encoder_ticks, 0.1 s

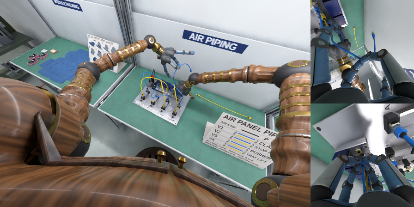R joints 26 89 -127 94 79 -34 -24, 708 -30 74, 19 29 -94, -18 95 26, 8, tips 0 -13 177, 14 2 177, 1 14 177, -13 0 177. L joints 40 69 -82 84 107 -57 -132, 787 4 311, 8 -80 -60, 96 21 -15, 0, tips 0 7 163, 116 0 177, -1 -10 165, -129 0 171. Torso joints 444. Base. Camera 101 17 872, 49 13 -86, 25 -97 0
2341,3064,603,3114,2943,1666,1774,8,0,-13,177,14,2,177,1,14,177,-13,0,177,2500,2827,1110,3006,3271,1399,550,0,0,7,163,116,0,177,-1,-10,165,-129,0,171,444,0,0,2048

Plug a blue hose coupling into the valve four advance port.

2342,3047,607,3102,2938,1659,1766,0,0,11,160,-22,0,150,0,-23,148,23,0,149,2498,2829,1113,3001,3273,1396,549,0,0,-12,146,116,0,177,0,19,137,-130,0,171,441,0,0,2048
